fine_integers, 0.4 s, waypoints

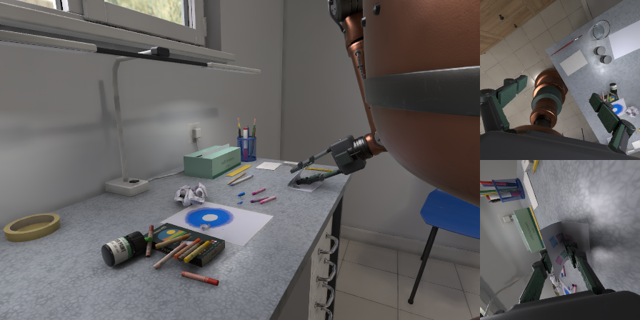R -104 -672 30, 62 -61 -50, -36 36 -86, 32. L 431 -15 366, 0 0 -100, 0 -100 0, 138. Camera 306 67 278, -27 -93 -23, -96 28 -1
-10382,-67189,3027,-9352,22447,-12870,3170,43117,-1468,36575,-31407,-12,14,13799

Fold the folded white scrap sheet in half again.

-9311,-68419,4366,-9709,23350,-11758,6799,43109,-1499,36582,-31407,-3,12,13800
